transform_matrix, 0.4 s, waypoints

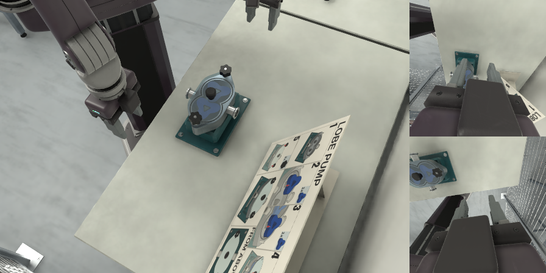R 415 -73 292, 0 0 -100, 65 -76 0, 49. L 249 316 252, 0 -1 -100, 81 58 0, 49. Base. Camera 852 -23 943, -46 11 -88, 38 92 -8
right matrix: 0.763 0.647 0.002 0.415 0.647 -0.763 0.001 -0.073 0.002 0.001 -1.000 0.292; gripper: 0.049
left matrix: -0.580 0.815 0.002 0.249 0.815 0.580 -0.008 0.316 -0.008 -0.004 -1.000 0.252; gripper: 0.049
base: 0.000 0.000 0.000

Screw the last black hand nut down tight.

done
